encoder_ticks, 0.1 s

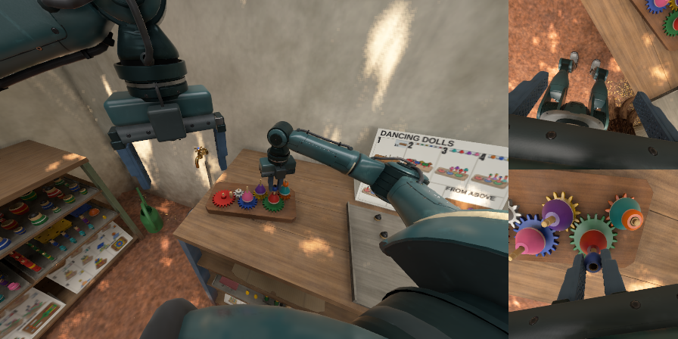R joints 59 48 -57 95 70 -100 52, 486 -272 121, 0 0 -100, -22 -98 0, 20. L joints 110 12 -75 96 -67 106 -89, 352 -14 377, 0 0 -100, 0 -100 0, 110. Torso joints 470. Base. Camera 109 -33 550, 72 -30 -62, -39 -92 0
2724,2592,1395,3132,2849,910,2645,20,3300,2180,1197,3146,1281,3252,1032,110,470,0,0,2048

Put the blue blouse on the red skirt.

2720,2592,1393,3129,2847,914,2642,13,3300,2180,1197,3145,1280,3252,1031,110,470,0,0,2048
